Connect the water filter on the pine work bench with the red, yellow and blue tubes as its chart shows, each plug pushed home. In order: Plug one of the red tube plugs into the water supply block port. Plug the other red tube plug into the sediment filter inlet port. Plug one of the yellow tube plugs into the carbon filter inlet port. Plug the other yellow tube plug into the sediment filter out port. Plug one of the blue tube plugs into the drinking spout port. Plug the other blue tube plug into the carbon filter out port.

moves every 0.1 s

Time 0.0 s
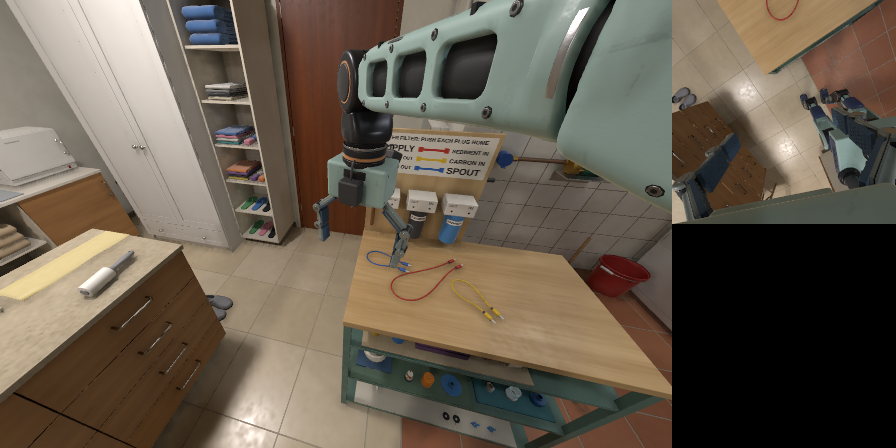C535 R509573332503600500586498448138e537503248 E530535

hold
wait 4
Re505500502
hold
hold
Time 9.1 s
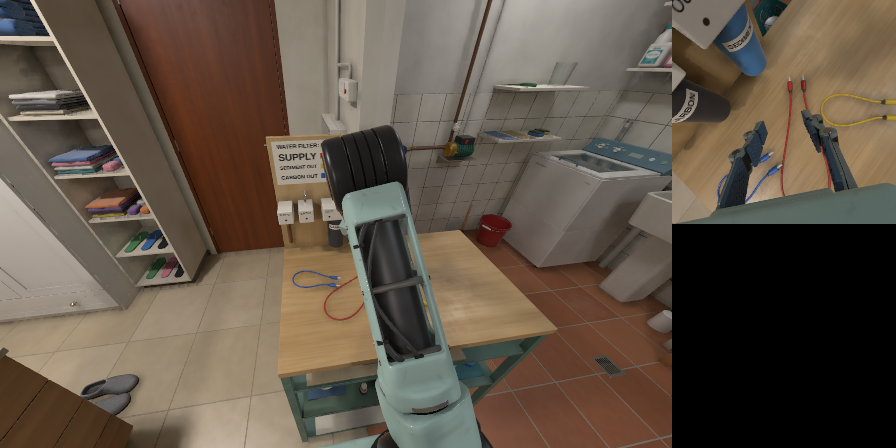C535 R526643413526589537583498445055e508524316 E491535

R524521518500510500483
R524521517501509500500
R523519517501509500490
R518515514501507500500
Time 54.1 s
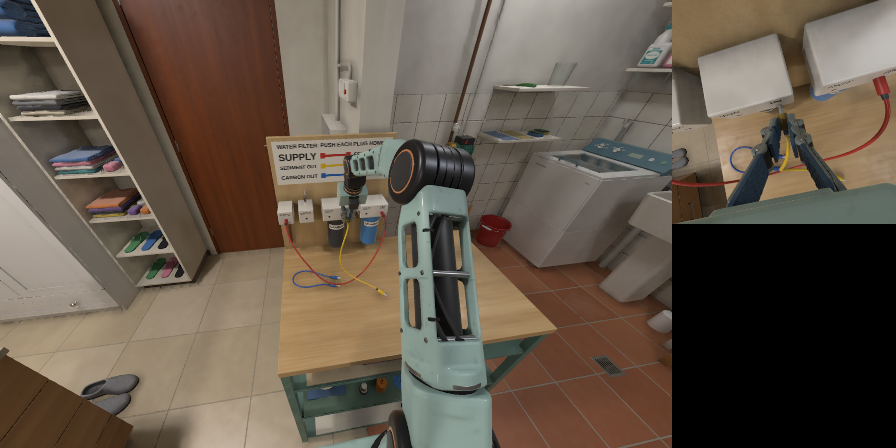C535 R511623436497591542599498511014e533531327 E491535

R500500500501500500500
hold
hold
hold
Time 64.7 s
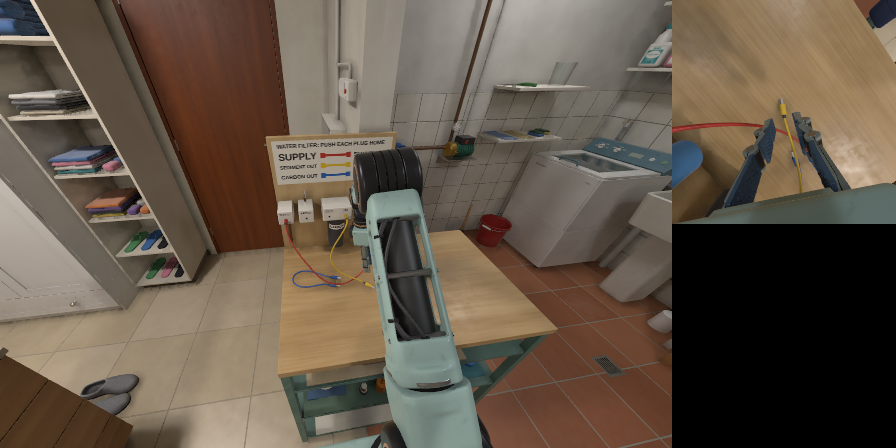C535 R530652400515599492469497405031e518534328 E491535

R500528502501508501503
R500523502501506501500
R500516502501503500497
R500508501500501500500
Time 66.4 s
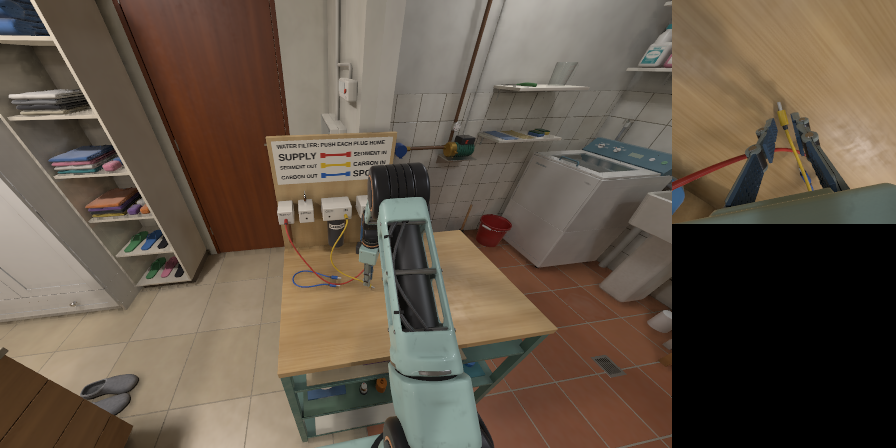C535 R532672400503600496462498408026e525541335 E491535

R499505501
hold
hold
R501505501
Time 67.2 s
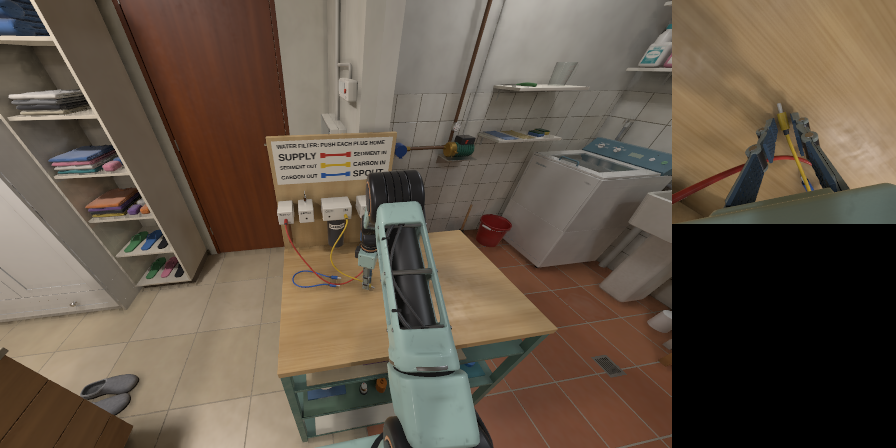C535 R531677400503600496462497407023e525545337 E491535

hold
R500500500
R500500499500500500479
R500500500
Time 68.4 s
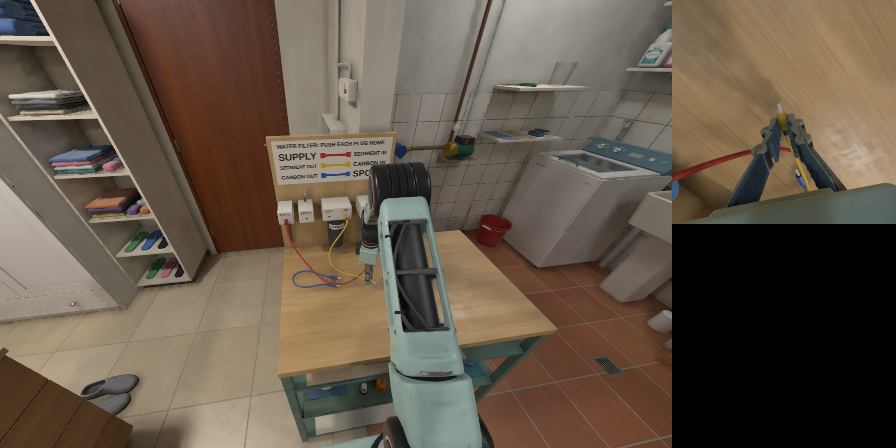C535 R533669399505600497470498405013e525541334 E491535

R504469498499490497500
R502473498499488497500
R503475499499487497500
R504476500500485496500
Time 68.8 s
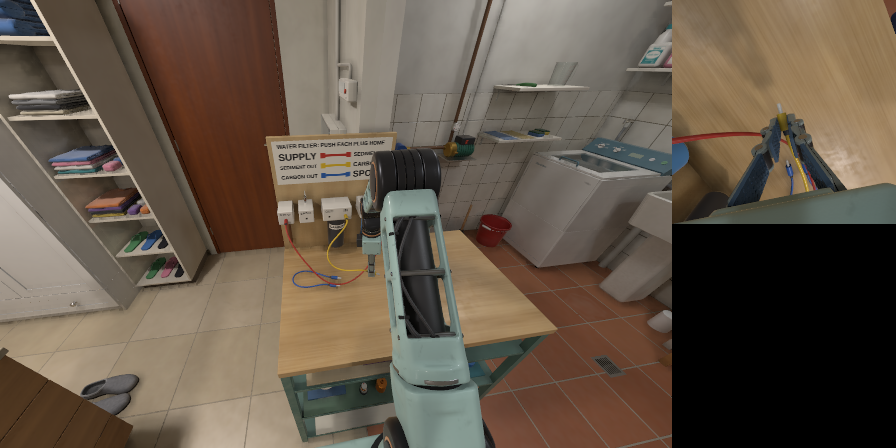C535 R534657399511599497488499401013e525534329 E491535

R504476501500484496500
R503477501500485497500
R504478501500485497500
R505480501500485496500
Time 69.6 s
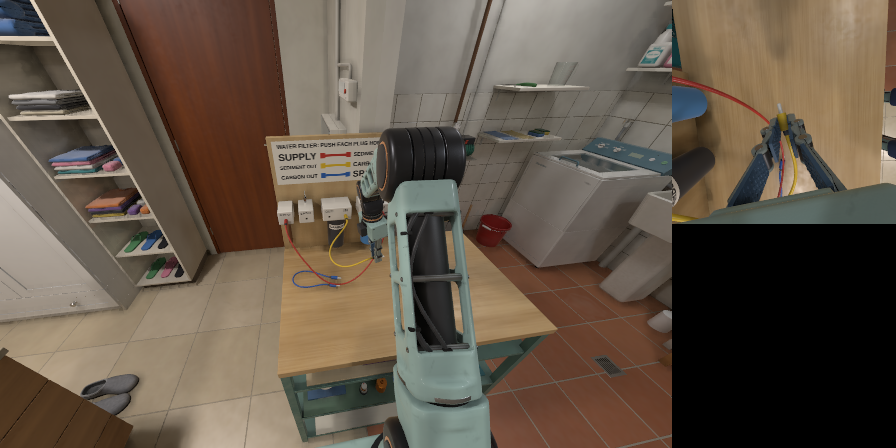C535 R536639400520598506535499406013e525524319 E491535

R501486503501485497500
R501487504501485498500
R501488505502484498500
R501488506502484498500
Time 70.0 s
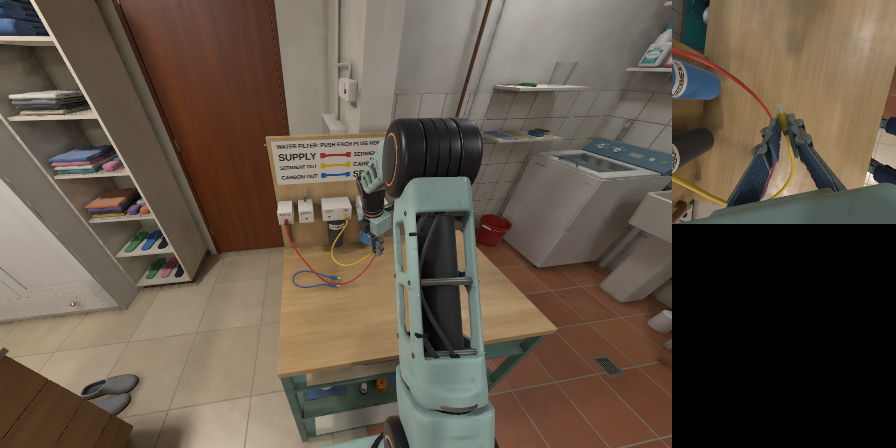C535 R537633402521597514556499417013e526521316 E491535

R501489508502485498500
R501490509502485498500
R500491509502484499500
R500491509502484499500
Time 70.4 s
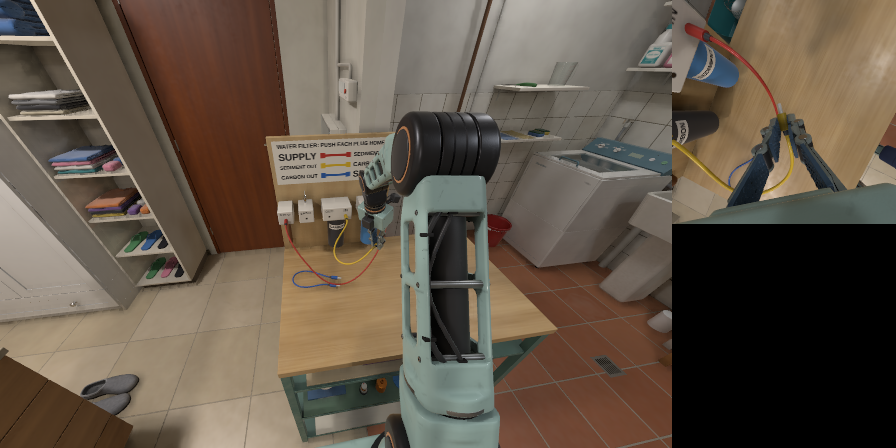C535 R537629405520596521574500433013e529519313 E491535

R501491510502485498500
R500491511502485498500
R499492512502484498500
R500494511502484498500e512500499
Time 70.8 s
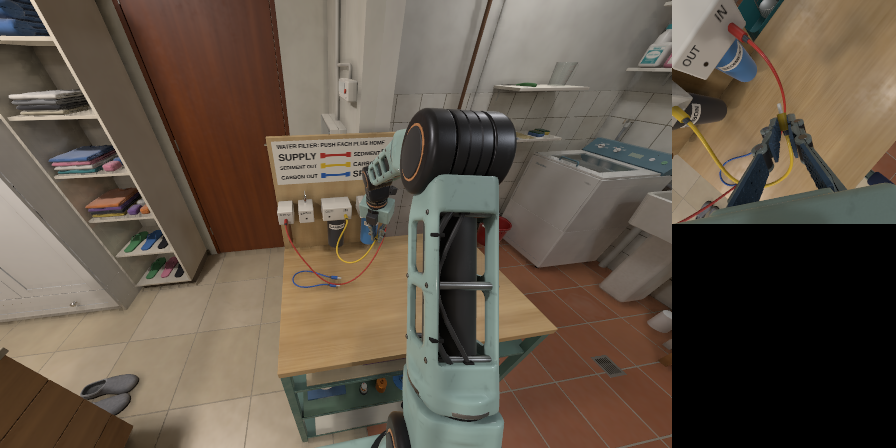C535 R537625410517594528588499452013e532518312 E491535

R500495512502484499500
R500496512502485499500
R499497513502485500500
R498498514502484500500
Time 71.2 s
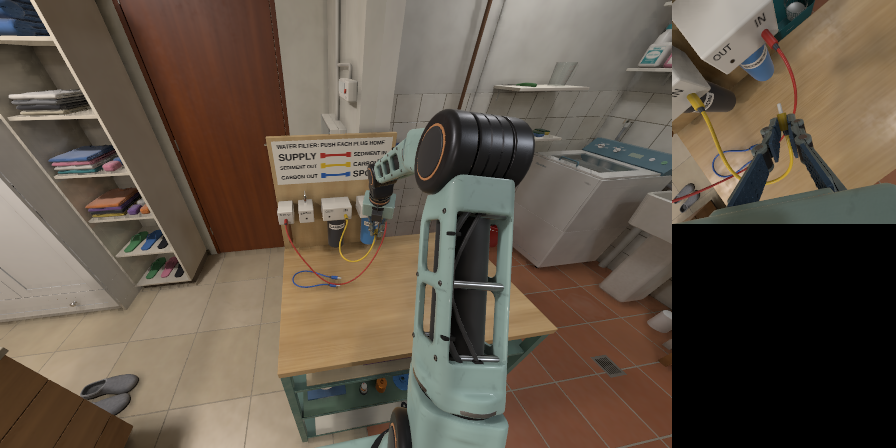C535 R537624415511593534596499474013e537519313 E491535

R497497517501484500500
R496498518501484500500
R495499520501484500500
R496499521501485500500
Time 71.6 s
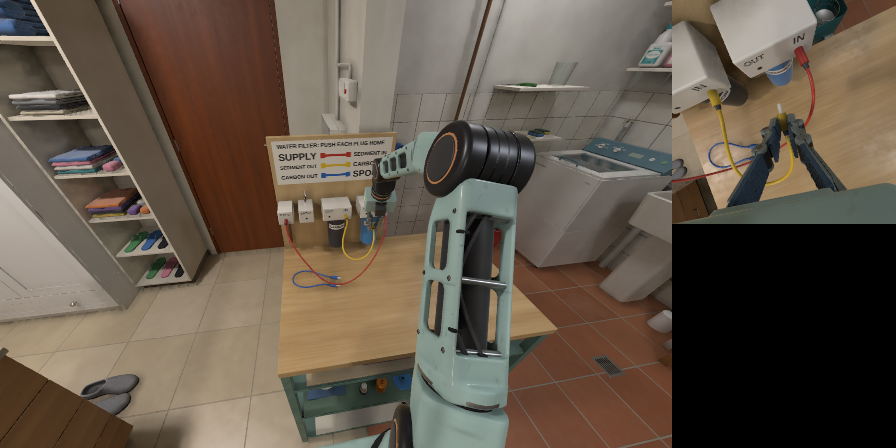C535 R535623423502593536600498498013e542523317 E491535

R495500525501488500500
R495501526501490500500
R495501523501493500500
R497501517501496500500
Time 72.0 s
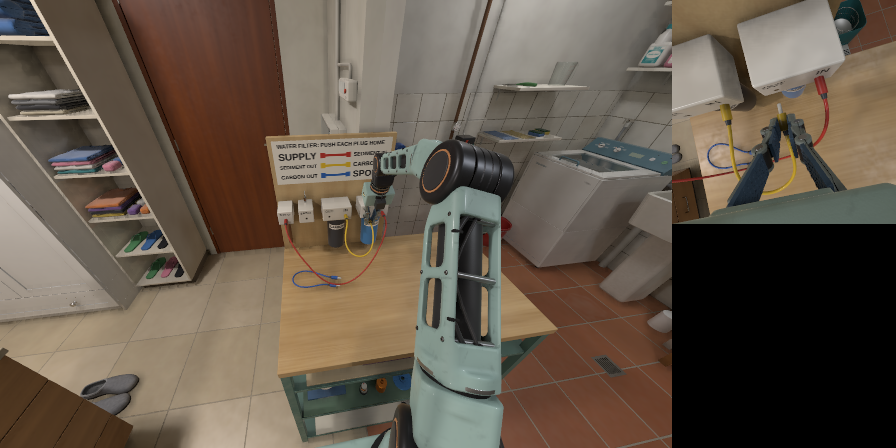C535 R533623434497593537599498511013e545531324 E491535

R498500509
hold
R500500500
hold
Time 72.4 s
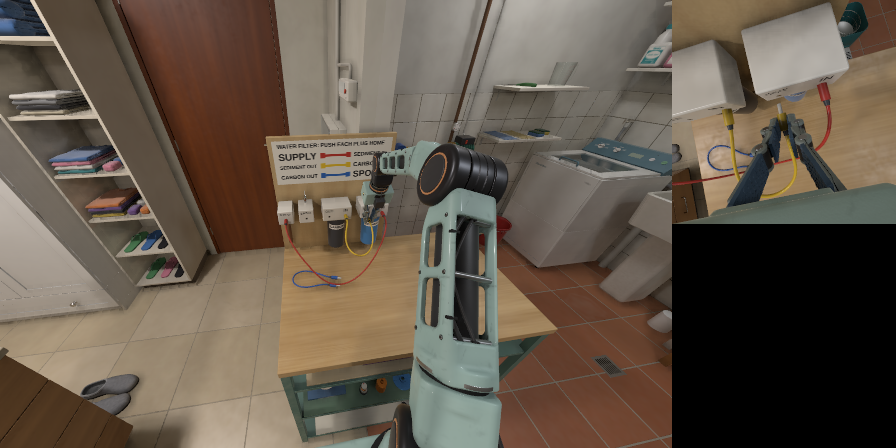C535 R533623435497593538599498512013e545533326 E491535

R501500500499500500500
R501500502498500500500
R502501504497500500500
R502501505
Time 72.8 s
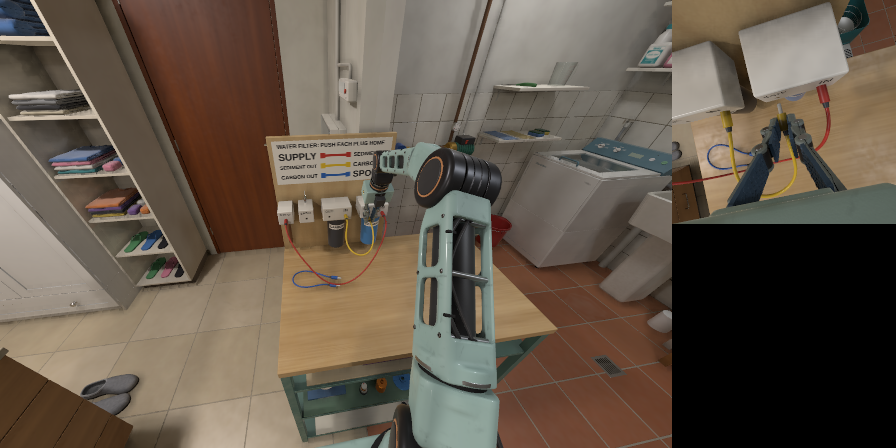C535 R533624436497594534599499512013e545535328 E491535

R501500504
R500500503
R499500503
hold
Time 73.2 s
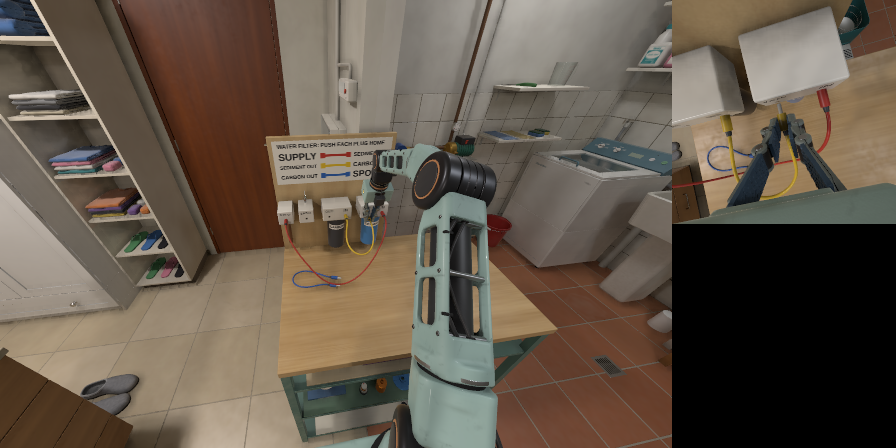C535 R533624438497594535599499512013e545536329 E491535

R500500502
R500499503
R499500504
R499501503
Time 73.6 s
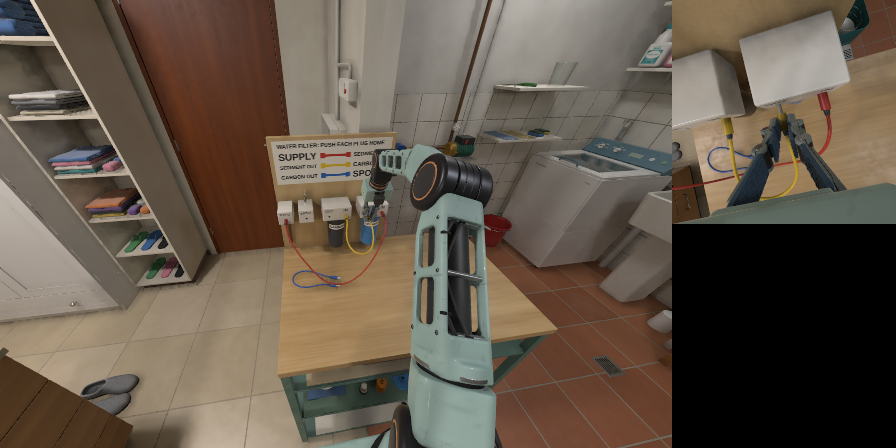C535 R533624439497594534599499512013e544538330 E491535

R499500503
R499500504
R499501505
hold
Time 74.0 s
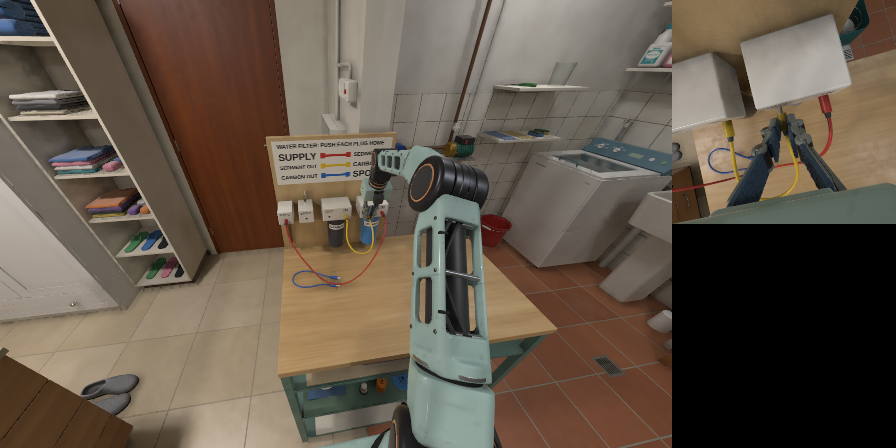C535 R533623440497594534599499512013e544539332 E491535

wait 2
R499501503
R499501504
R499501505
R499500504
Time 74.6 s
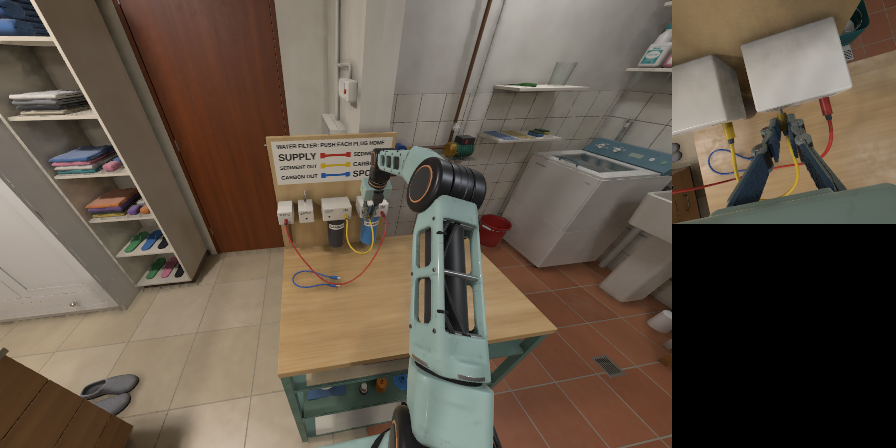C535 R533623441497594534599499512013e544540332 E491535

R499500504
R498500505
R498500506
R498500506
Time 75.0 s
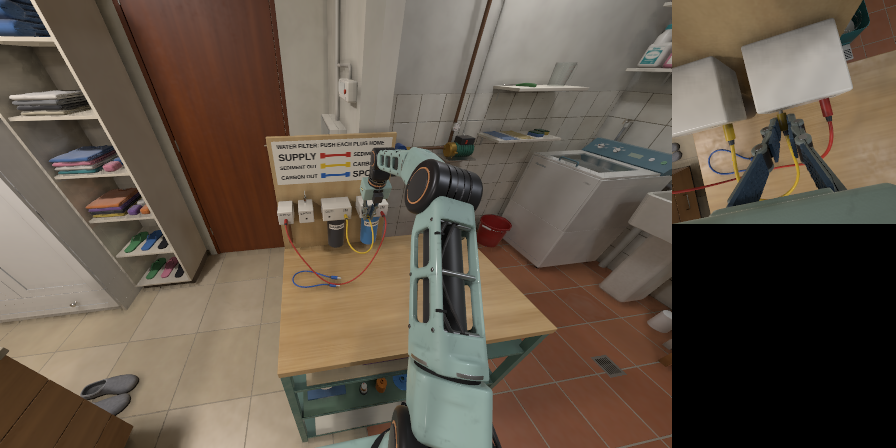C535 R533623442497594534599499512013e543541334 E491535

R498500507
R498500508501500500500
R498501508
R498501509
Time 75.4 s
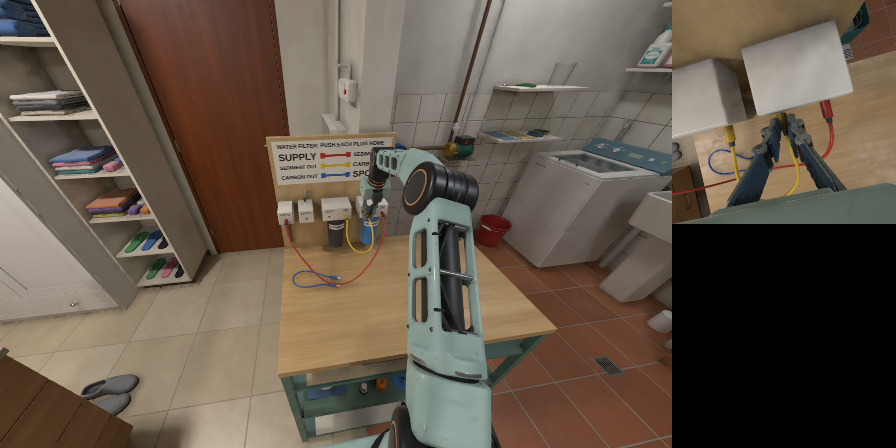C535 R532623443498594533599498512013e543542335 E491535

hold
hold
R499501503
R499501501
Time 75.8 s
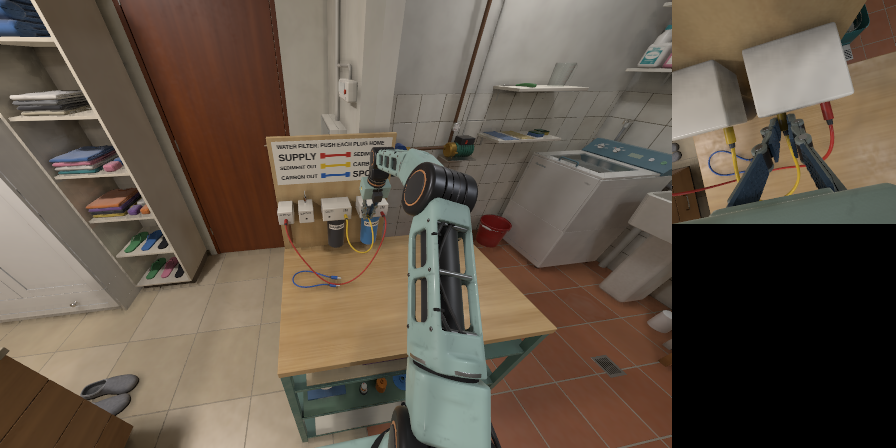C535 R532623443497594534599498512013e543542334 E491535

R500501499
R500500497
R500500496
hold
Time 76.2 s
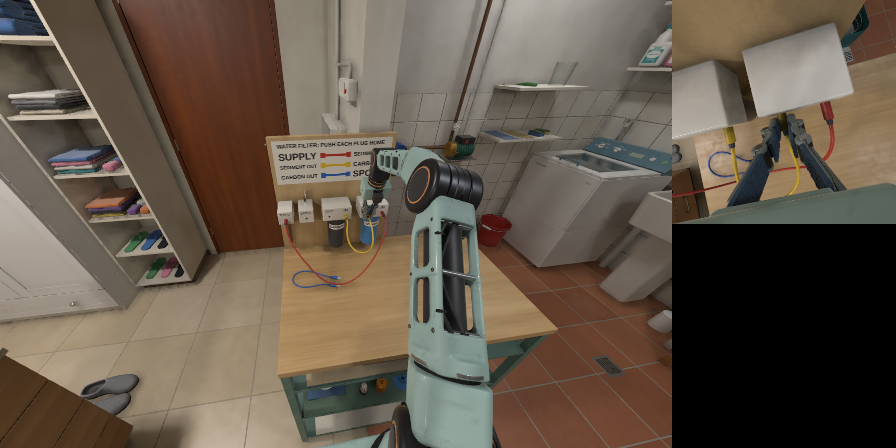C535 R533623442497594535599498512013e543540332 E491535

hold
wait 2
R500500498499500500520
R500499499
R500494498
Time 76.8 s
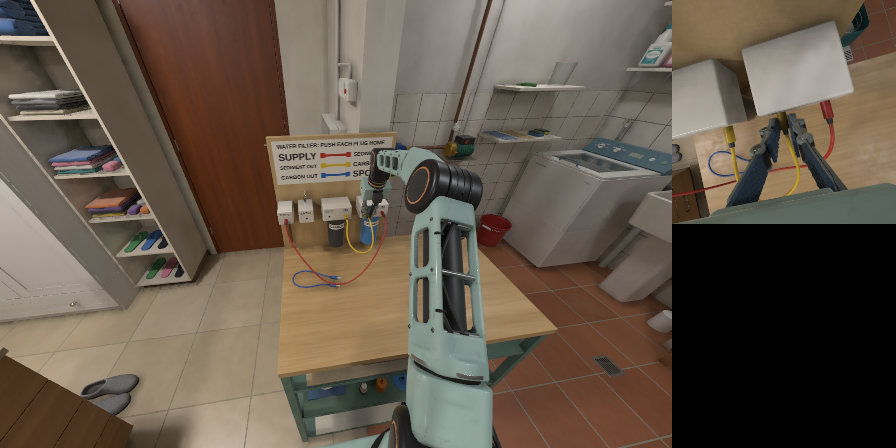C535 R533623442497594535599498512021e543541333 E491535

R500488496
R501480493
R502476491
R501484494
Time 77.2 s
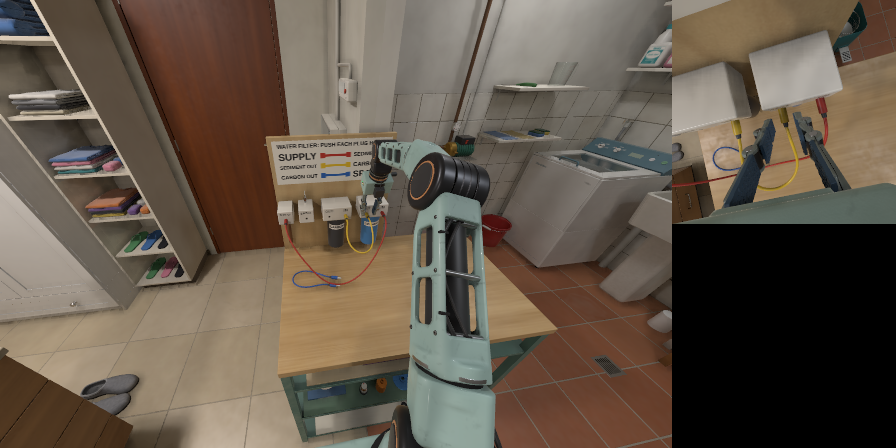C535 R533615439497594535599498512033e543536330 E491535

R500496498
hold
hold
R499497495500504500500
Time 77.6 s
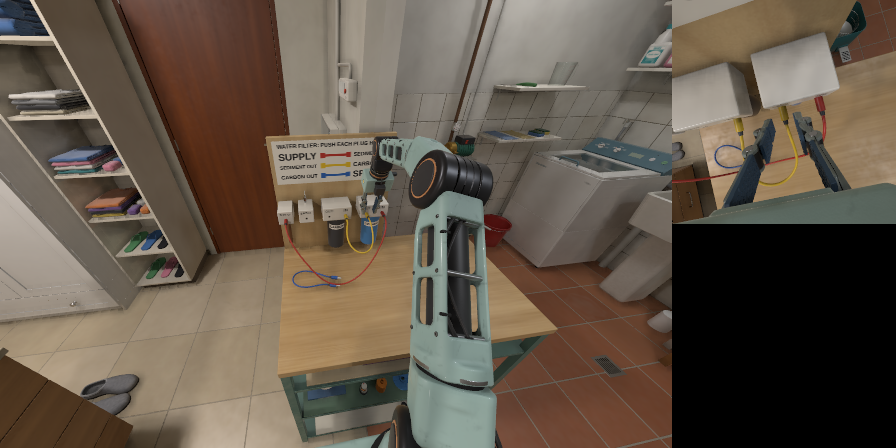C535 R533615439497594534599499512033e543536329 E491535

R497496489500508500503
R493494483500512500500
R492493480499515500497
R491495480499516500500
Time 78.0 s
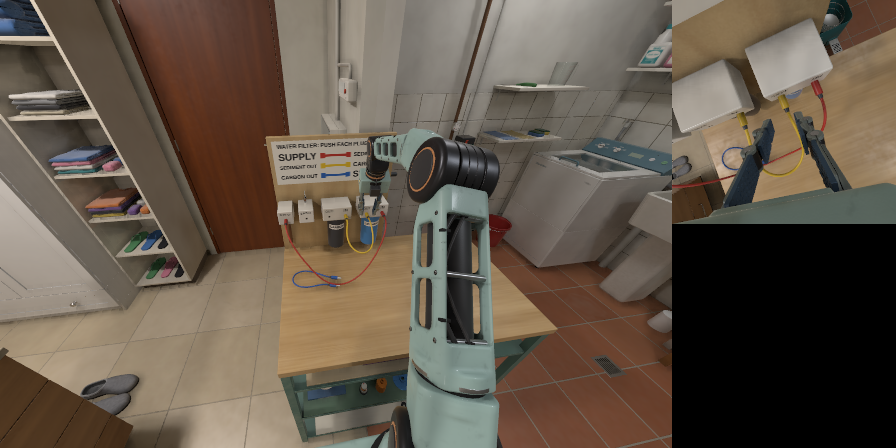C535 R530612433503594534600499495034e539529324 E491535

R490497481500516500497
R489498484500516500500
R489499486499516500500
R488500488499516500500
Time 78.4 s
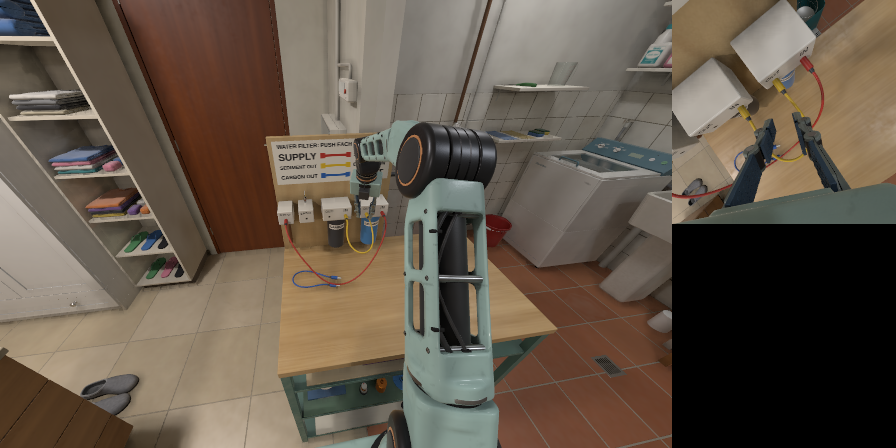C535 R526611425511594532595499470031e532523319 E491535

R488501489499516500500
R486502489499516500500
R484502490499517500500
R484502491499517500500
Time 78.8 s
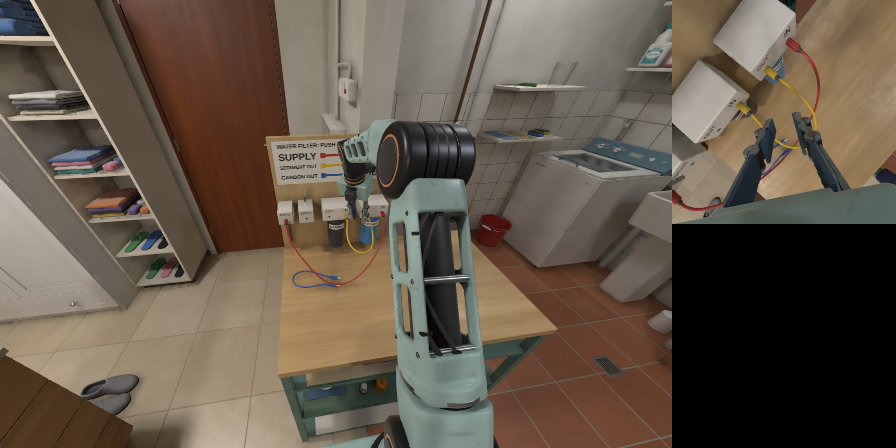C535 R520612421518594528585499448031e525522317 E491535

R484503491499516500500e488503503
R484505491499516500500
R484506492500516501503
R483506493500516501503
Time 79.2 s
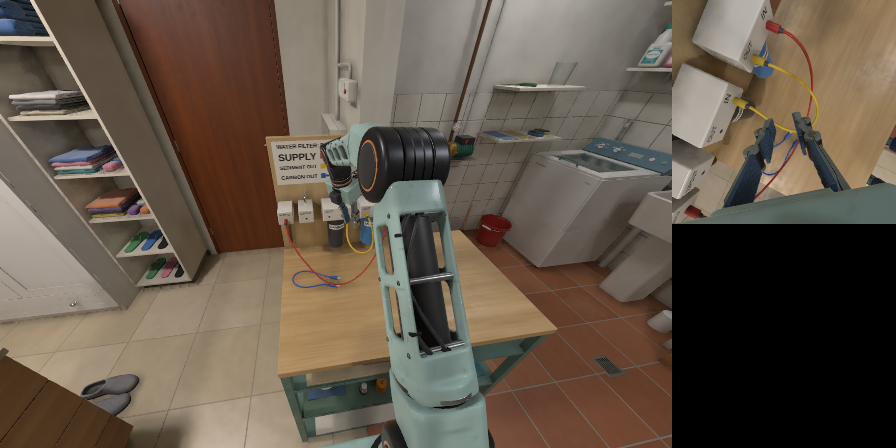C535 R513614417524595522570499428032e519524319 E491535

R484506493499516500503
R485507494499516500496
R485507494499516500495
R486507494500516500500
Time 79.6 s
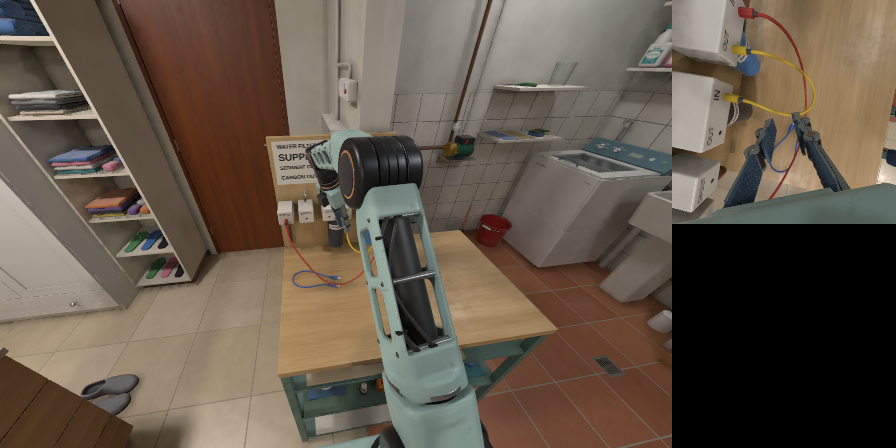C535 R506616414528595514550498413029e513527321 E491535

R485509494500516501500
R486509495500516501500
R489510496499516500500
R489512497499516500500
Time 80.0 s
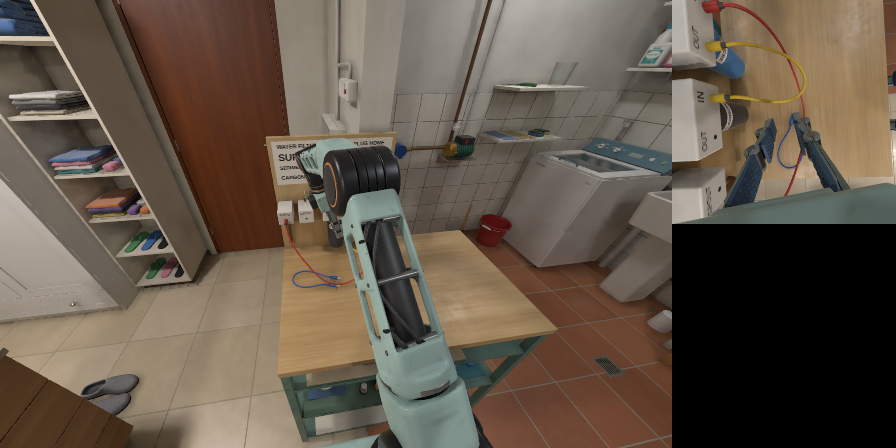C535 R500620412530595507527498404029e507532324 E491535

R490517497500515500500
R491525497500515500500
R492534497500515500503
R493542497500515500503
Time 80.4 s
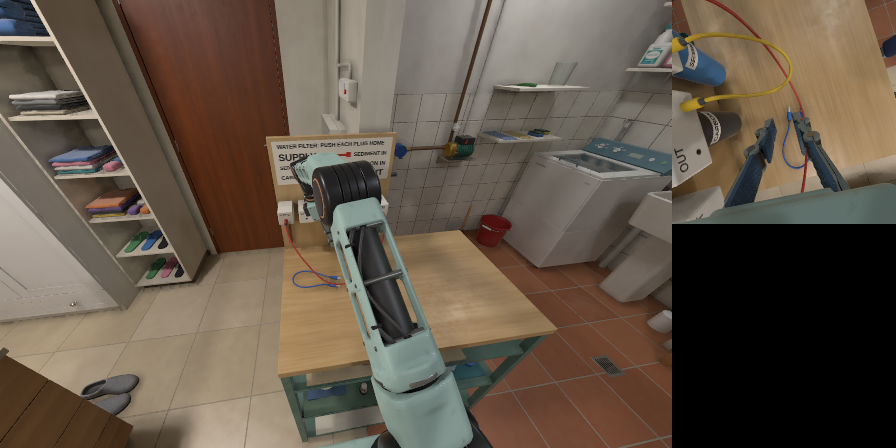C535 R496631411531595499504498400031e503540329 E491535

R492545496500514500497
R494537497500511500500
R496525499501507500500
R498512500501504501500
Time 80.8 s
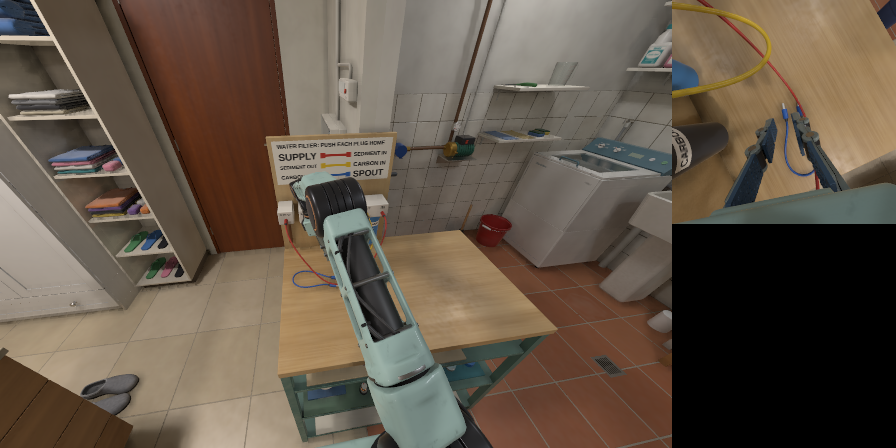C535 R494647410531595494487498401027e499548333 E491535

R499504500
hold
hold
R500506500
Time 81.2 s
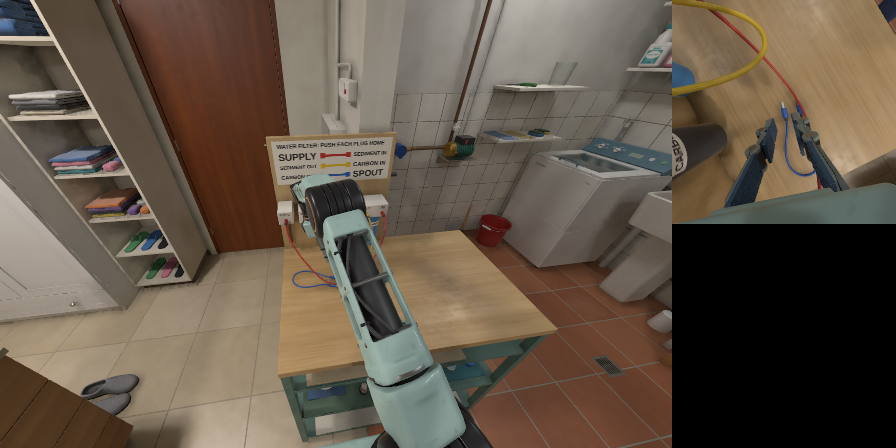C535 R494648410530595494485498401027e499549334 E491535

R500513501
R500521501500501500500
R500525501
R500528501500501500500
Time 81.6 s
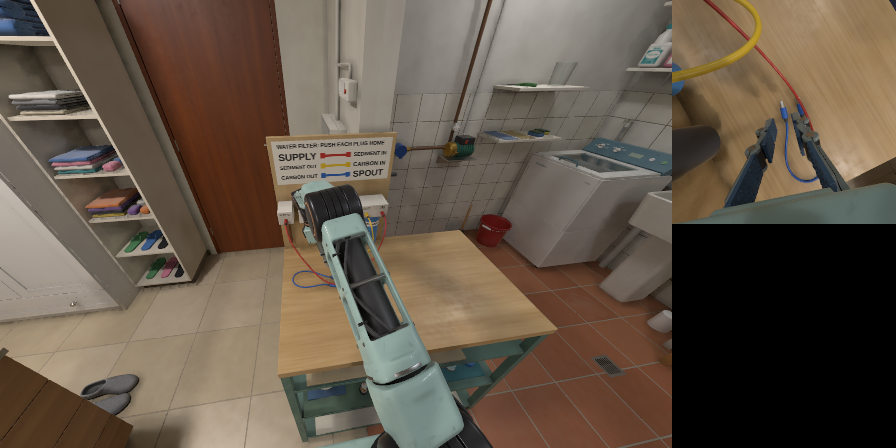C535 R494656410530595493485498401027e498553336 E491535

R501528501500502500500e501517508
R502528501
R502527502
R501521502
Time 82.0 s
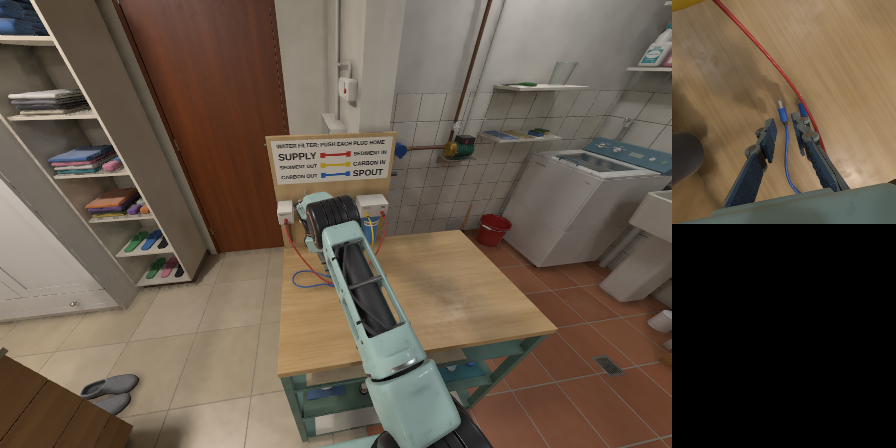C535 R494668411530595493483498402027e498560339 E491535

R501515501
R501507501
hold
hold
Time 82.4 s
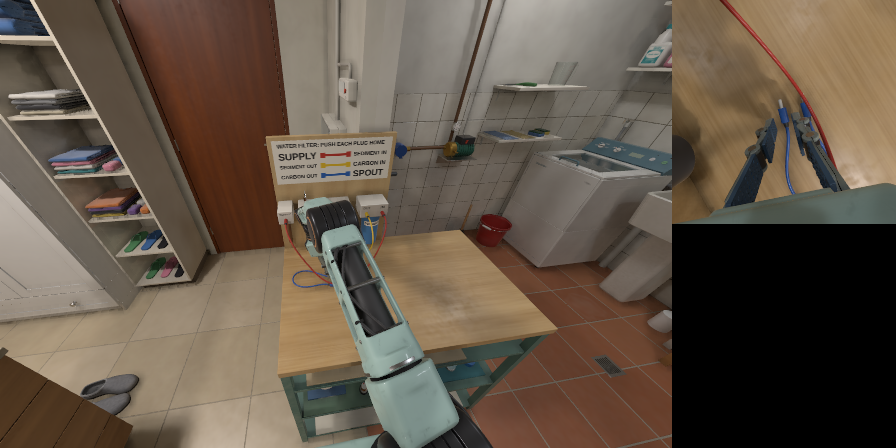C535 R494672411530595493483498402027e498563340 E491535

hold
R502506499
R504511499501500499500
R504512499
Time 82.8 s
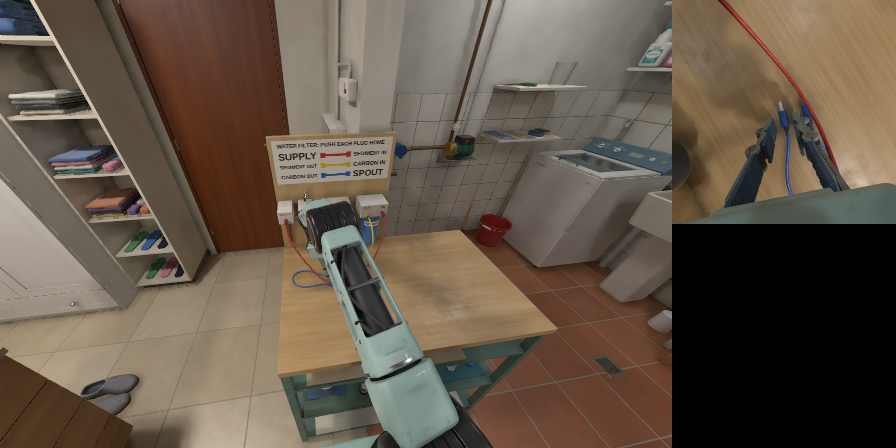C535 R496675411531595493483499402027e498564340 E491535

R501508500500500500495
R501505500
R501503500
hold
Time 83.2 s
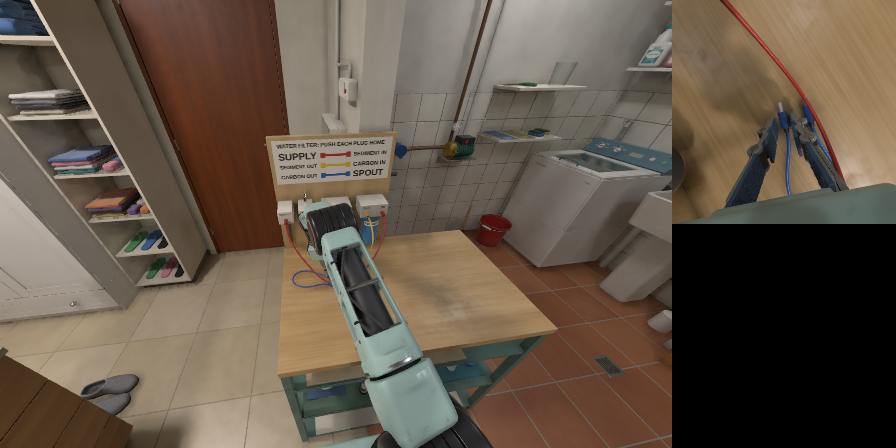C535 R496677411530595493483498402022e498565341 E491535

hold
R500500500500500500477
hold
hold
